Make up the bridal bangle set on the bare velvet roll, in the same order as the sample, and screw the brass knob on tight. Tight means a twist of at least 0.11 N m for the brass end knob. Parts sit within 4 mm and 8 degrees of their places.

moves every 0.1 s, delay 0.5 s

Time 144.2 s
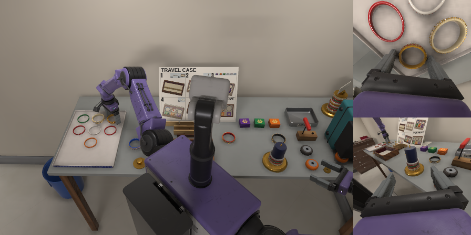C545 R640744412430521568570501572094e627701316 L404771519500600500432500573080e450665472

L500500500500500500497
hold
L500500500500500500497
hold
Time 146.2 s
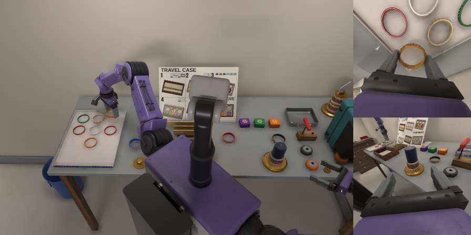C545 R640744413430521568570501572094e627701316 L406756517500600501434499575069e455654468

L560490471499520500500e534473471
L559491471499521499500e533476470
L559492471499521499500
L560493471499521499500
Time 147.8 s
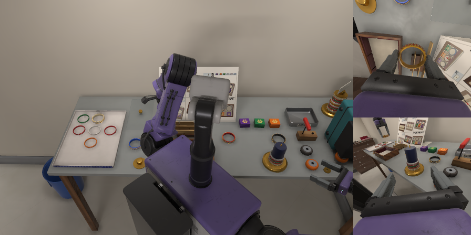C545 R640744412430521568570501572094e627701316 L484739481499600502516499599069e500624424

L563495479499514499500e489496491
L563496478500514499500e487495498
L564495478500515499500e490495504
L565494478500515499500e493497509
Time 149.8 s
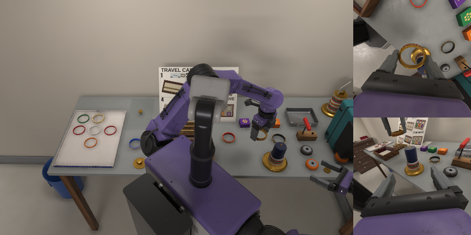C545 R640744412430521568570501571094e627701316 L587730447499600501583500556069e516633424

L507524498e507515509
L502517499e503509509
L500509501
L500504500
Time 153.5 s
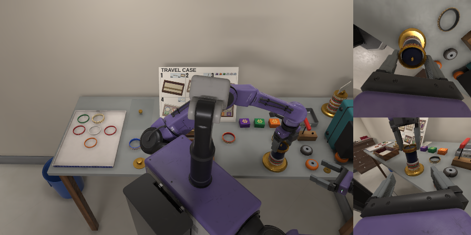C545 R640744412430521568570501572094e627701316 L610744441500600500591500542069e534655433

L500515499
L500513500
L500511500
L500509500
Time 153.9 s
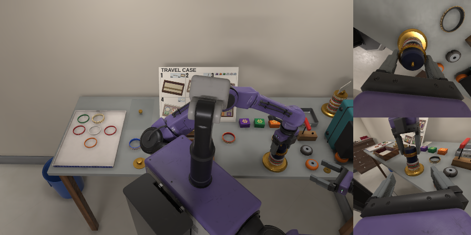C545 R640744412430521568570501572094e627701316 L610750441500600500591500542069e535657433

L500506500
L500504500e500504504
hold
hold
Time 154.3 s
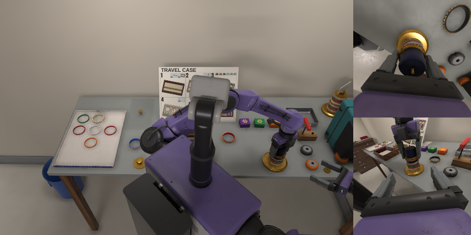C545 R640744412430521568570501572094e627701316 L610755441500600500591500542069e536660433

L500500500
hold
hold
L500500500500500500513
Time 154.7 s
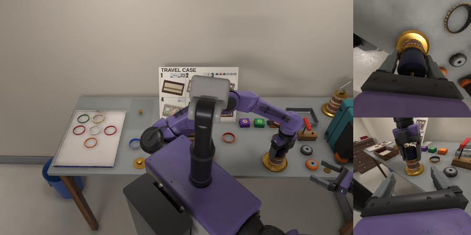C545 R640744412430521568570501572094e627701316 L610756441500600500591500542069e536661434

hold
hold
hold
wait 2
L500496500
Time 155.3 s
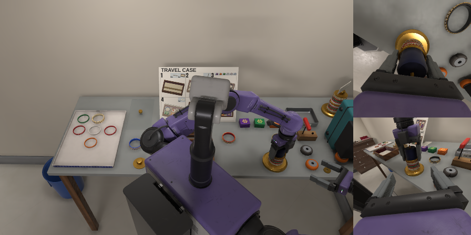C545 R640744412430521568570501572094e627701316 L610756441500600500591499542082e537661434

L501490501
L500479501
L499467501
L499453501
L497444501500499500500
L483451507500496500500
L465465513500492500500
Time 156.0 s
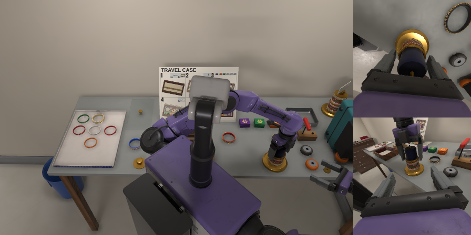C545 R640744412430521568570501572094e627701316 L610755441500600500591500542082e536661434

L447484518500489500500
L438495521500487501500
L434502522499486501500
L433504522499485501500
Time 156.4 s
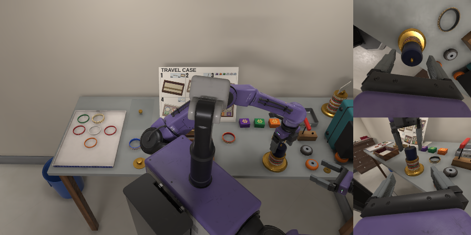C545 R640744412430520568570501572094e627701316 L610739442501600501590499543082e531651434

L433506520500485501500
L433507519500485501500
L434507519500486501500
L434507520500486501500
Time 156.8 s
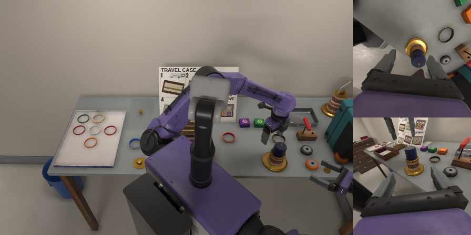C545 R640744412430520568570501572094e627701316 L593733448501600501584498554082e517638436

L435508522500486501500
L435509524500486501500
L435508525500486501500
L436507525500486501500
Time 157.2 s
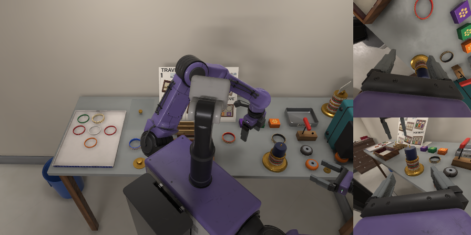C545 R640744412430520568570501572094e627701316 L571735454501600501574499568082e502630438

L443505521500487500500
L450504518500489501500
L454504514499490501500e502490476
L450505515500489501500e526488459
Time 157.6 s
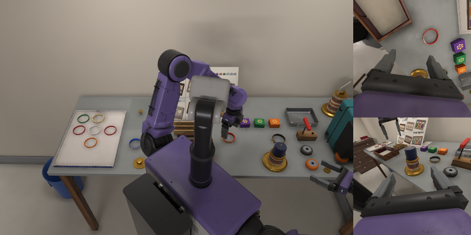C545 R640744412430520568570501572094e627701316 L549737462501600501562499579082e488626438

L444505518501487501500e534490457
L439506519501486500500e520496474
L436508520501486500500e503499494
L434509521500486500500e491500506
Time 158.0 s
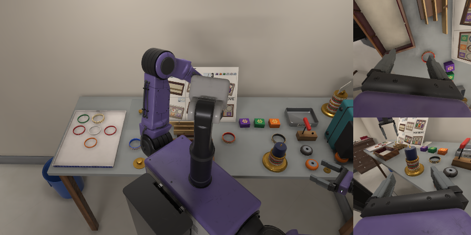C545 R640744412430521568570501572094e627701316 L530739469501600501550499587082e479624436

L434508521500486501500e487501512
L434508521500485501500e492503515
L434508521500485502500e499505518
L432507518500485502500e505506519
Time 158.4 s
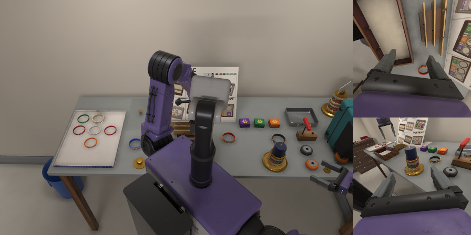C545 R640744412430520568570501572094e627701316 L511741474501600500536499593082e486621426

L431504515500485501500e506507519
L431503511500484501500e507508520
L432503509500483501500e506511524
L432505509500483501500e503515530
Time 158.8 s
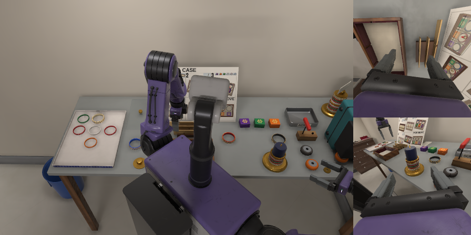C545 R640744412430521568570501572094e627701316 L489743481501600500520499598082e483622431

L432507512500483501500e493516533
L432507512500483501500e481516532
L433506511500482501500
L433506507500482501500e472516527
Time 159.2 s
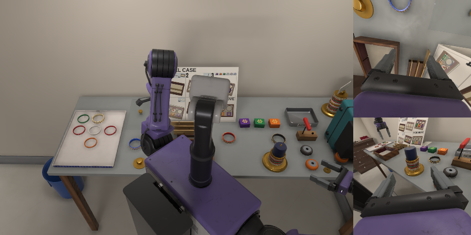C545 R640744413430521568570501572094e627701316 L466745486501600500502500600082e484625438

L432506504500483501500e474520528
L432506505500483501500e472522527
L432506508500483501500
L432506509499483501500e467527524
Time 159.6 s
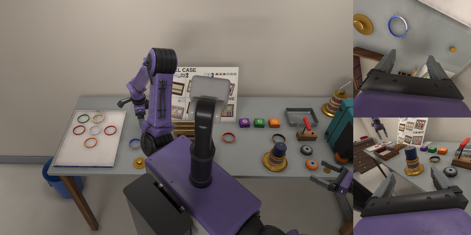C545 R640744413430521568570501572094e627701316 L444747490501600501482500598082e478630448

L432506509499483501500e469532525
L432507508500482501500e466534522
L433509507500483501500e464537519
L438518506500484501500e463542518
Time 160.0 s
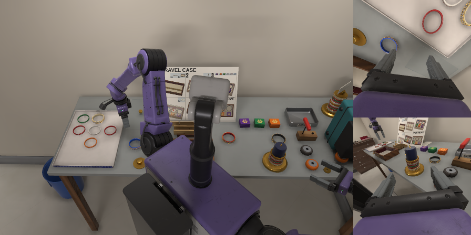C545 R640744412430521568570501572094e627701316 L421748492501600501462499593082e468637457

L446528506500487501500e464545515
L464537505500491500500
L482540504500495500500
L494534502
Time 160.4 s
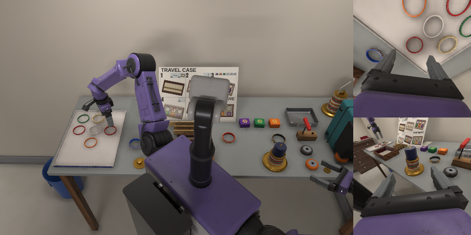C545 R640744412430521568570501572094e627701316 L398750496500600501444499583082e457648464

L499525501
L500514500
hold
hold
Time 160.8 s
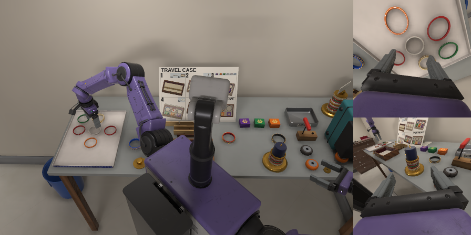C545 R640744413430521568570501572094e627701316 L381759498500600501433500574082e446661468

hold
hold
L500501499
L501502499
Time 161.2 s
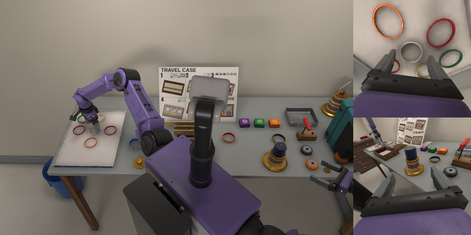C545 R640744412430521568570501572094e627701316 L381767498500600501432499573082e443665469

L501505499
L502507499
L501509499
L500509499
L500508499
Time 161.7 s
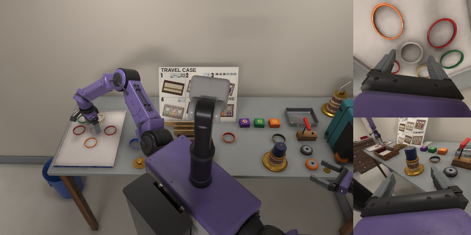C545 R640744412430521568570501572094e627701316 L381767498500600501432499573082e443665469

L500506499
hold
L500501500
hold
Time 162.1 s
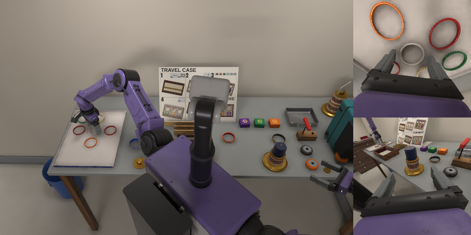C545 R640744412430521568570501572094e627701316 L381770498500600501432499573082e443666469

hold
hold
L500500500500500500497
L500500500500500500496
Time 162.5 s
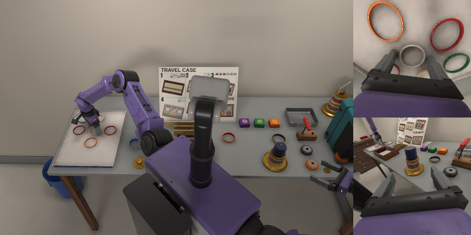C545 R640744412430521568570501572094e627701316 L381772498500600501432499573082e442667469

hold
L500500500500500500497
hold
L500500499500500500497
hold
L500500500500500500497
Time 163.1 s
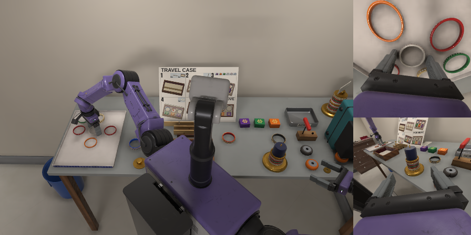C545 R640744412430521568570501572094e627701316 L381772498500600501432499573078e442667469

hold
L500500500500500500497
hold
hold
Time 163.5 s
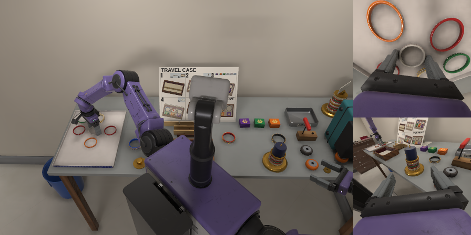C545 R640744412430521568570501572094e627701316 L381772498500600501432499573072e442667469

hold
hold
L500496500
L500491500
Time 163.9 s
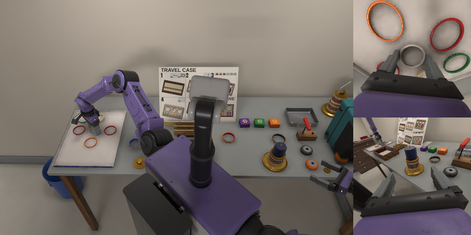C545 R640744412430521568570501572094e627701316 L381772498500600501432499573067e442667469

L501482500
L501474499
L502463498
L506455497500501500500
L520457497500505500500
L537464496500510500500e536466494
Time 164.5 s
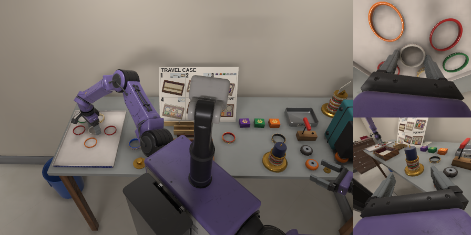C545 R640744413430521568570501572094e627701316 L381770498500600501432499573067e443666469

L552475495499514500500
L560484495499516500500
L563489495499517500500
L563491495499517499500
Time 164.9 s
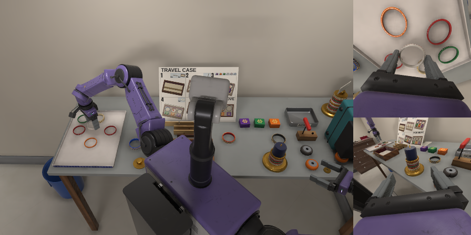C545 R640744413430521568570501572094e627701316 L382758497499600501433499574067e446660468

L564492494499517499500e543477484
L565493493499517499500e544479482
L566494493500517500500
L566493493500517500500
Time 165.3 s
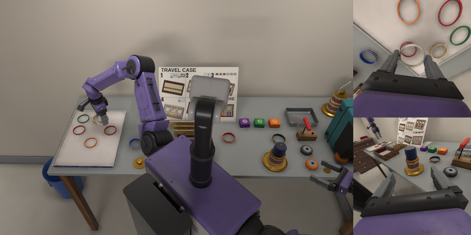C545 R640744413430521568570501571094e627701316 L402749496499600501447499585067e463645464

L565492493500517499500
L565491494499517499500
L564491493499517499500e538489470
L564492492499517500500
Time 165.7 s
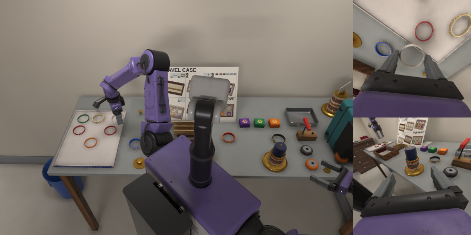C545 R640744412430521568570501571094e627701316 L421746494499600501462499593067e475639460

L564493493500517499500
L565494494500517499500
L564494494500516499500e528496468
L563493493499516500500e528498467
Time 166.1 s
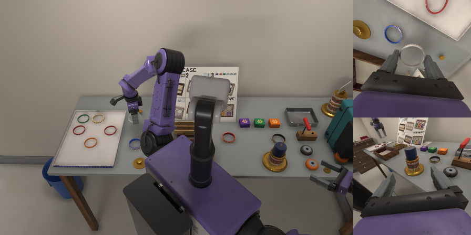C545 R640744412430521568570501572094e627701316 L446743492499600501484499599067e492632448

L563494489499516500500e526499465
L563494484499515499500e522499461
L562494479500515499500e519500458
L561494477500514499500e510497459
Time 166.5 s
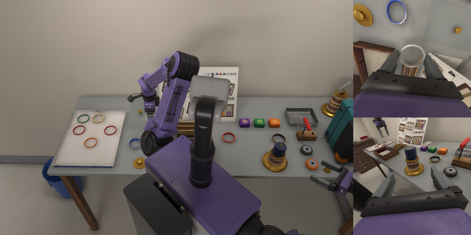C545 R640744412430521568570501572094e627701316 L467741490500600501503499600067e503630437

L561495477499514499500e497492466
L561496478499513499500e486489475
L563496480499513499500e481488483
L564494480500513499500e479488489
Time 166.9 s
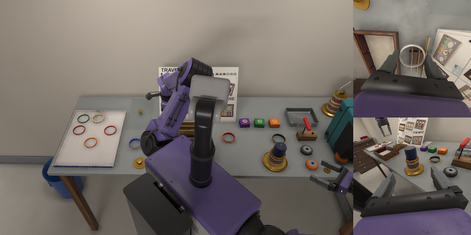C545 R640744413430521568570501572094e627701316 L488738485499600501521499598067e512630424

L564493479500514499500e480489495
L563493477500514499500e481491500
L563494476500514499500e487495504
L564495475499513499500e492497508
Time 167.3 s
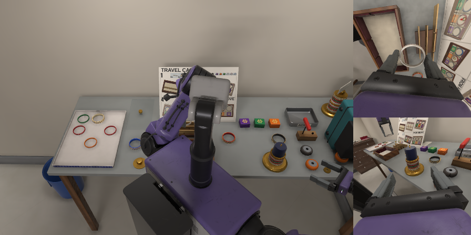C545 R640744412430520568570501572094e627701316 L506737478499600501534500594067e512628415

L564495476499513498500e497499513
L564495477499513498500e503502513
L562494477500514499500e507504514
L562494475500514499500e510506515
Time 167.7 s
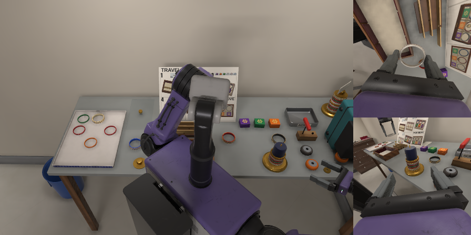C545 R640744412430521568570501572094e627701316 L529735470499600501550500586067e505625412

L562494476500513499500e514509516
L562495478499513499500e517512518
L561494479499513499500e520515517
L560493479499513499500e523516513
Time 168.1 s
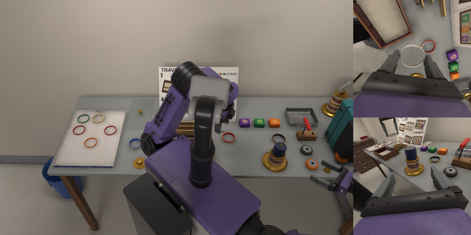C545 R640744412430521568570501571094e627701316 L548734464499600501561500579067e505625415

L561494477500513499500e525519514
L562495477500513499500e528524513
L562496477500514499500e530529516
L561497479500513499500e532533512
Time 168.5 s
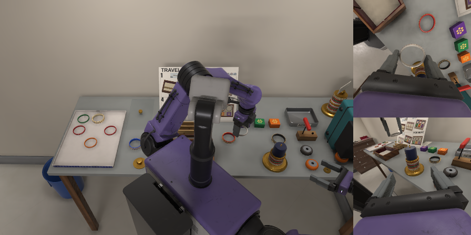C545 R640744412430521568570501571094e627701316 L569732456499600501573500568067e509628420

L555504481500512499500e531536513
L547513484500510499500e529538514
L531522489500507499500e521532514
L516527494
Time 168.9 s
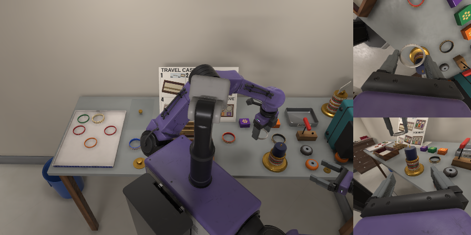C545 R640744412430521568570501571094e627701316 L592730448499600501584500554067e521637426

L506525497
L501518498
L500510499
L500504500
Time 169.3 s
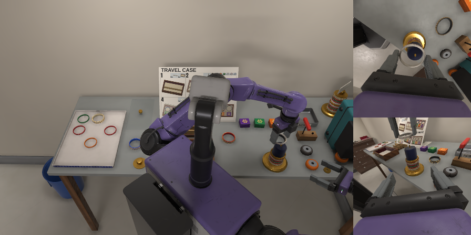C545 R640744412430521568570501571094e627701316 L607732442499600501590500544067e529646429

hold
hold
hold
hold
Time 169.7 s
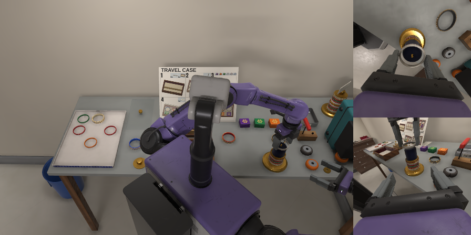C545 R640744412430521568570501572094e627701316 L610740441500600501591500542067e533653431

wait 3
L500500499
L501501499
L501503498
L500506498
L500509499
L499511500
L500513501
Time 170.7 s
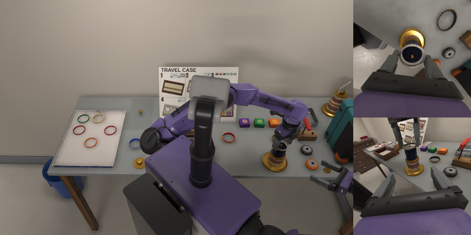C545 R640744412430521568570501572094e627701316 L610740441500600501591499542067e533653431

L500514500
L500515500
L500515500e502508506
L500515500e502509509
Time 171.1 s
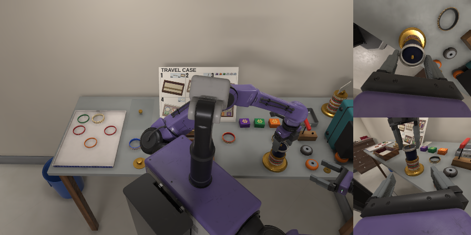C545 R640744412430521568570501572094e627701316 L610743441500600501591499542067e534654431

L500515501
L500513500
L500509500
L500506500
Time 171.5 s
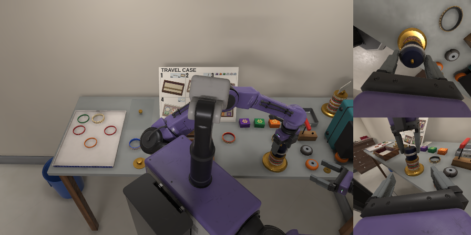C545 R640744412430521568570501572094e627701316 L610748441500600501591500542067e535657432

L500503500
L500502500
hold
hold
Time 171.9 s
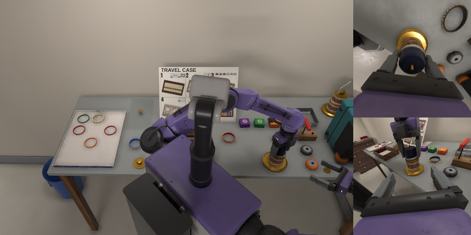C545 R640744412430521568570501572094e627701316 L610752441500600501591499542067e536659434

hold
L500500500500500500513
hold
hold
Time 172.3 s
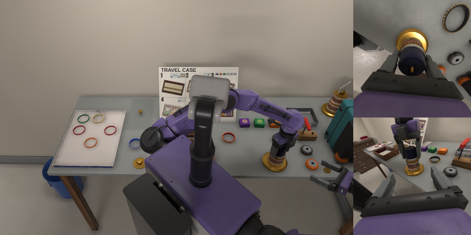C545 R640744412430521568570501572094e627701316 L610753441500600501591499542067e536660434

hold
hold
hold
L500495500
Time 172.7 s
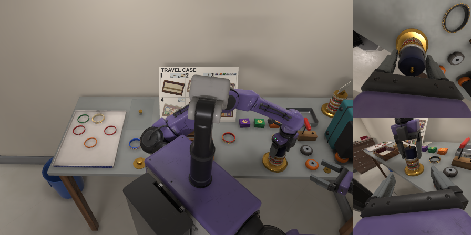C545 R640744412430521568570501572094e627701316 L610753441500600501591499542080e536660434

L500489499
L500478499
L499467500
L495455501
L489449503499498500500
L473459509499494500500
L456475515500490500500
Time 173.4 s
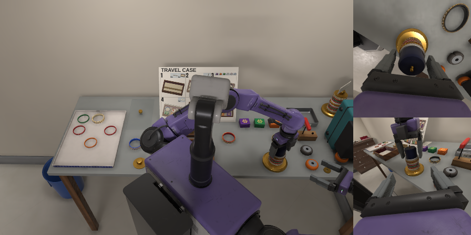C545 R640744412430521568570501572094e627701316 L611752441500600501591499542080e536659434

L444491520500487500500
L439500522500486501500
L437504521499486501500
L436505520500486501500
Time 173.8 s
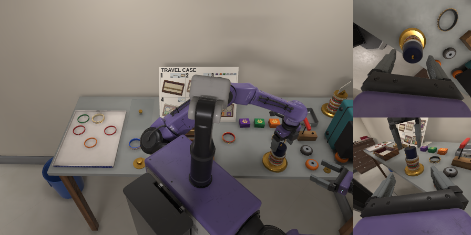C545 R640744412430520568570501572094e627701316 L609739441501600501590499543080e532652433

L435506521500486501500
L434507524500485501500
L434508526499485501500
L435508526500485501500
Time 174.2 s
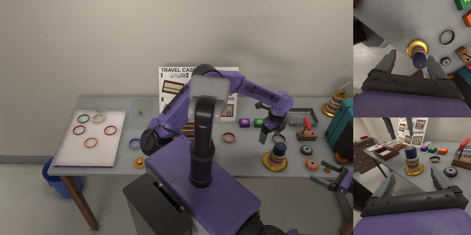C545 R640744412430520568570501572094e627701316 L591733448501600501583499556080e515637436

L435507525500486501500
L435505524500486501500
L435506524500486501500
L435508523500485501500
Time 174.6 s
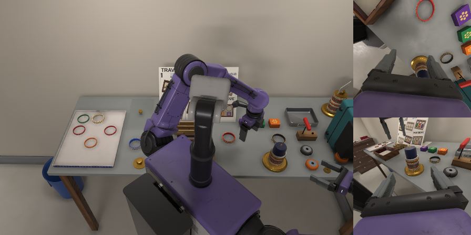C545 R640744412430520568570501572094e627701316 L569735455501600501572499569080e501629438

L437508522500486501500
L438507519499486501500e494490473
L437505520500486501500e517488459
L436503523501486501500e525490461
